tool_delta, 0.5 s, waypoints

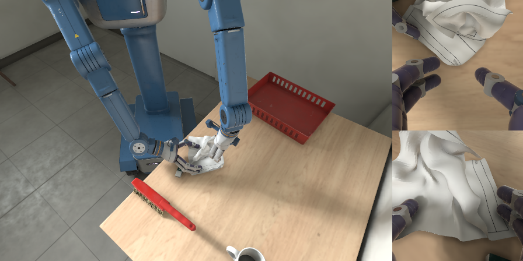R -11 782 460, 91 42 -1, 2 -8 -100, 93, tips 0 -56 145, 12 53 147, -12 55 146. L 80 696 433, -9 99 11, 65 -2 76, 40, tips 0 29 146, 12 -28 147, -12 -28 146. Camera 799, -1 80 61, 100 2 0

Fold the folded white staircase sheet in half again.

R496498500500499502497t500501501i500500500m500496501 L513501490490495542499t500500500i500500500m500500500
